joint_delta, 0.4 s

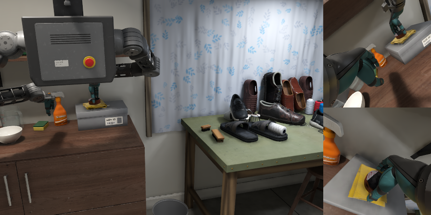R joints 56 32 -81 98 23 -71 74, 569 -75 238, 4 -1 -100, 100 0 4, 91, tips 15 -6 124, 21 100 125, 4 100 125, -13 101 122. L joints -16 54 -39 140 -24 -57 66, 358 164 246, 33 -5 -94, -93 15 -34, 42, tips 15 -18 125, 21 -75 125, 4 -75 126, -12 -76 122. Torso joints 520. Base. Camera -1291 -50 749, 92 -24 -30, -25 -97 -1

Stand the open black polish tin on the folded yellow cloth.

R480537495601415460552501t500500500i500499500m500500500r500500500 L500500500500500500500501t500500500r500500500 B500500500
